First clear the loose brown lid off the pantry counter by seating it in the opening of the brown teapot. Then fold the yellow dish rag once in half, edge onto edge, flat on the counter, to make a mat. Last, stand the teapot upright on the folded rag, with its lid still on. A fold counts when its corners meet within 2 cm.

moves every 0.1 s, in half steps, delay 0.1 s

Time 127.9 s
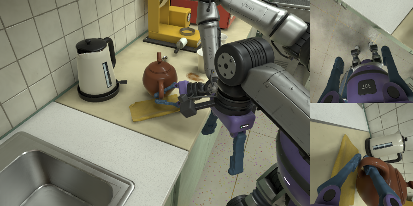C539 R501637425409535520485426565003e543552456 L536602336500600500469500595100e575563268

R492500442506504500500e471522450
R494498456e477510450
R495498468506500500500e481494447
R496496480e488490451
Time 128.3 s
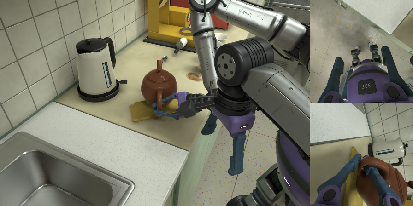C539 R499638413409535522488426566003e538554447 L535602336500600500469500595100e575563268

R500496492508500500500e494496473
Re498498486
hold
hold
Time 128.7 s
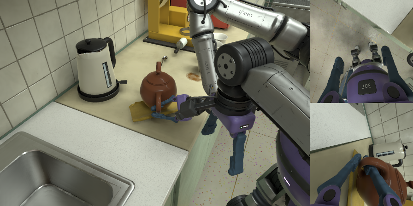C539 R498638412409535523488426566003e537554444 L536602336500600500469500595100e575563268

hold
R502496501509500502500
R502494501
R502494499506500500500
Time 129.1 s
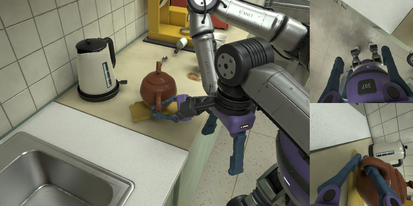C539 R498638412409534523489425565003e537554444 L536602336500600500469500595100e575563268

hold
hold
R502508499e492494471
R502510499508500498500e492492471
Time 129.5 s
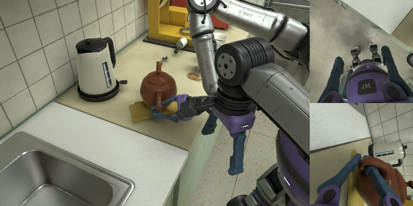C539 R498638412409534523489426566003e537554442 L536602336500600500469500595100e575563268

Re496494485
Re499494488
R502496501e499496490
Re498496494
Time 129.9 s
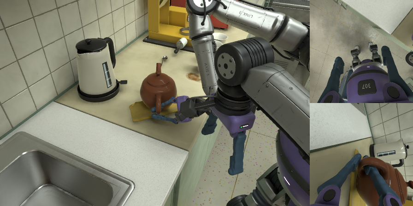C539 R498640412409535523488426566003e536553441 L536602336500600500469500595100e575563268

Re498496492
Re498496492
Re498496494
Re499496490
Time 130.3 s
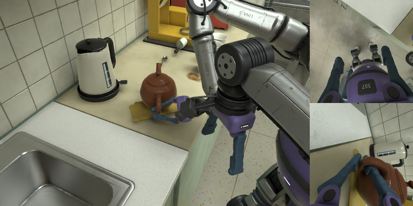C539 R498640412409535523488426566003e536553441 L536602336500600500469500595100e575563268

R502494499 L502504499
Re504496499 L502512499e500512500
Re509498504 L502520499e500522500
Re512500505 L500526500e500530500
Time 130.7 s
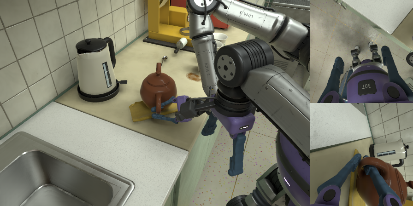C539 R499640412409535523488426566003e537554442 L536604336500600500469500595100e575566268

Re514500504 L499530498e500532500
Re516500506 L502534499e500534500
Re514502506 L502536499e500536500
Re514500504 L502532499e500534500
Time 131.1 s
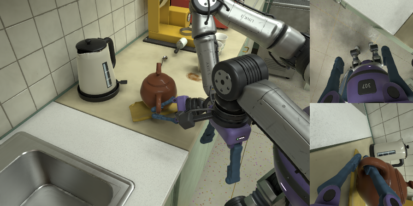C539 R498640412409535523488426566003e541555445 L536612336500600500469500595100e575574268

Re513500502 L502528499e500528500
R502498499 L502522499e500522500
L500512500e500514500
hold
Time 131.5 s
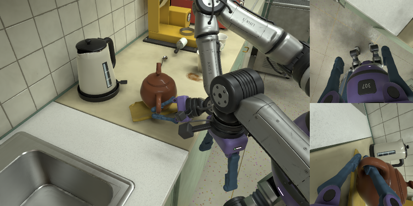C539 R498640412409535523488426566003e543556447 L536617336500600500469500595100e575579268

hold
R500496500 L502500499
R496500499508506500500
R491506498508510500500e486518496
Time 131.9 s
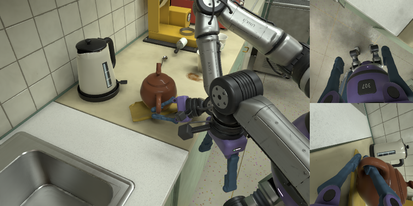C539 R498640412409535523488426566003e543557446 L536617336500600500469500595100e575579268

R495510497506508500500e486526502
R501514502
R502512499e493518504
R502508499e495520510
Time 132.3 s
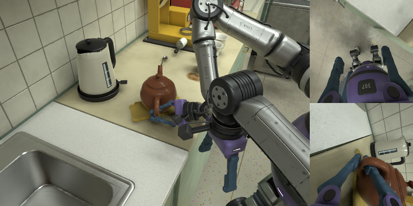C539 R497643412410535527492426567003e541563447 L536618336500600500469500595100e575579268

R502506501508500498500e496516509
R500504500
hold
hold
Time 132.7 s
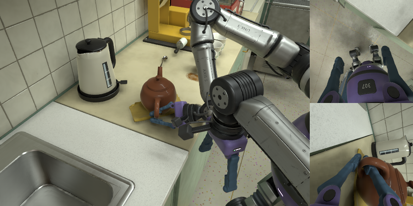C539 R497645411411535528491425565003e540565449 L536617336500600500469500595100e575579268

hold
hold
R502496499508500500500
hold
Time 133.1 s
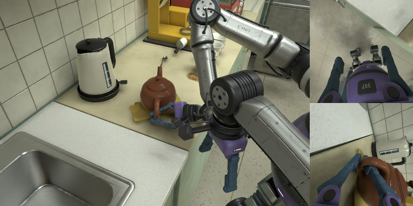C539 R497645411411535528491425565003e540565448 L536617336500600500469500595100e575579268

R500496500
hold
R502496499
hold
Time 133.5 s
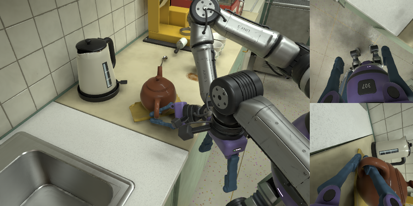C539 R497645411411535528491424565003e540565448 L536617336500600500469500595100e575579268

hold
hold
R500500500500500500528
hold
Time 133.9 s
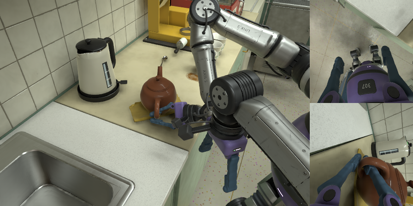C539 R497645411410535528491425565003e540566449 L536617336500600500469500595100e575579268

R502500499
hold
hold
R503504503 L500500500
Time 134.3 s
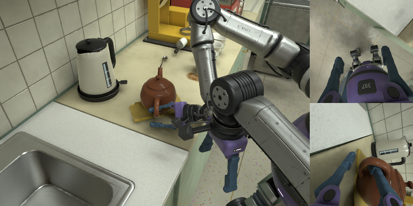C539 R497644411410534528491424565034e540565448 L536618336500600500469500595100e575579268

R507504504498500501500
R524496497
R543486490
R552478485
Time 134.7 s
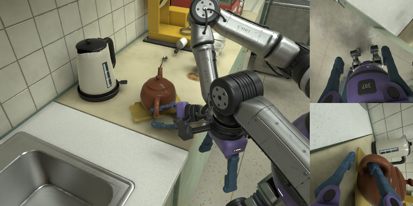C539 R501644411410535528491425566034e540565448 L536618336500600500469500595100e575579268

R553474483
R548464480
R538452479
R522448481e512474499
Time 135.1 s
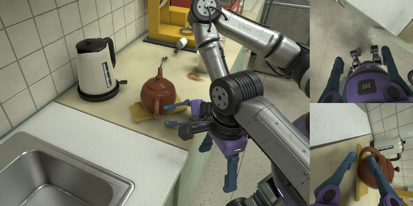C539 R512637407410535528491425566034e541561445 L536618336500600500469500595100e575579268

R508454485e514478504
R502474493
hold
hold
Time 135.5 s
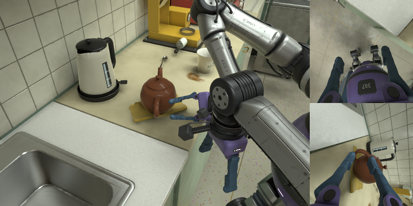C539 R514629404410535528491425565034e542558446 L536618336500600500469500595100e575579268

hold
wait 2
R498502499
hold
hold
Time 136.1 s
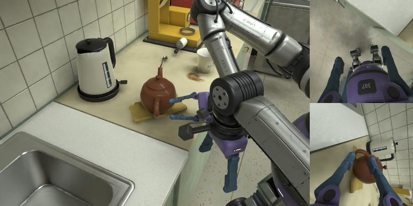C539 R514629404410535528492425565034e542558446 L536618336500600500469500595100e575579268

hold
hold
hold
hold
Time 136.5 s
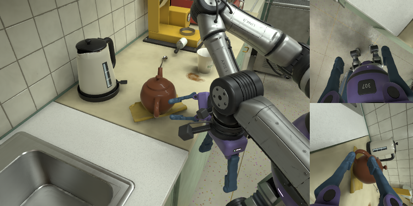C539 R514629404410535528491425565034e542558446 L536618336500600500469500595100e575579268

hold
hold
hold
hold
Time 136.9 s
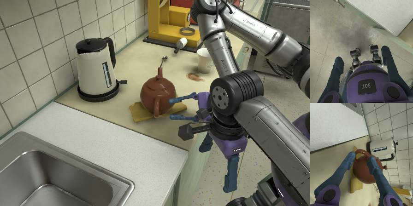C539 R514629404410535528492425565034e542558446 L536618336500600500469500595100e575579268

done
